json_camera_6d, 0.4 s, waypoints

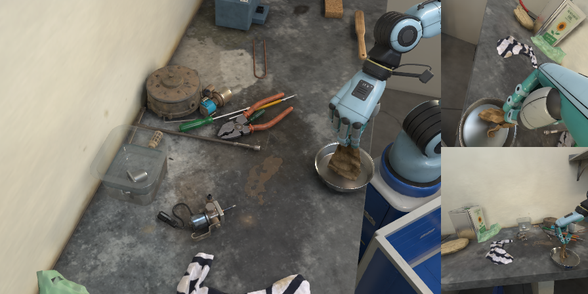R 309 -16 1094, 1 64 77, -66 58 -47, 0, tips 18 46 149, 29 57 148, 8 59 150, -12 49 72, -25 48 65. Camera 1826, -1 -64 -77
{"arm": {"position": [0.309, -0.016, 1.094], "rotation": [0.751, 0.502, -0.428, -0.660, 0.583, -0.475], "gripper": 0.000, "thumb": [0.018, 0.046, 0.149], "index": [0.029, 0.057, 0.148], "middle": [0.008, 0.059, 0.150], "ring": [-0.012, 0.049, 0.072], "little": [-0.025, 0.048, 0.065]}}

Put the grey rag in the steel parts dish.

{"arm": {"position": [0.318, 0.023, 1.157], "rotation": [0.751, 0.504, -0.427, -0.661, 0.579, -0.477], "gripper": 0.000, "thumb": [0.018, 0.054, 0.147], "index": [0.027, 0.054, 0.148], "middle": [0.007, 0.054, 0.148], "ring": [-0.012, 0.049, 0.072], "little": [-0.025, 0.048, 0.064]}}
